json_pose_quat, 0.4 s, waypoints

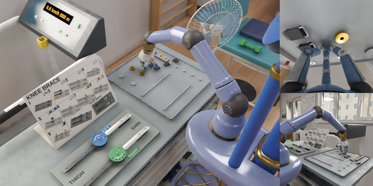R 680 -123 25, 21 -5 -98, 69 71 11, 0, tips 0 -7 147, 6 3 148, -6 3 148. Base. Camera -133 888 1138, 44 -53 -72, -76 -65 1
{"arm": {"position": [0.680, -0.123, 0.025], "rotation": [0.106, 0.379, 0.919, 0.017], "gripper": 0.000, "thumb": [0.000, -0.007, 0.147], "index": [0.006, 0.003, 0.148], "middle": [-0.006, 0.003, 0.148]}, "base": [0.000, 0.000, 0.000]}

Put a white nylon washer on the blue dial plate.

{"arm": {"position": [0.653, -0.123, 0.024], "rotation": [0.103, 0.379, 0.919, 0.017], "thumb": [0.000, 0.000, 0.144], "index": [-0.005, -0.003, 0.141], "middle": [0.006, -0.003, 0.141]}}
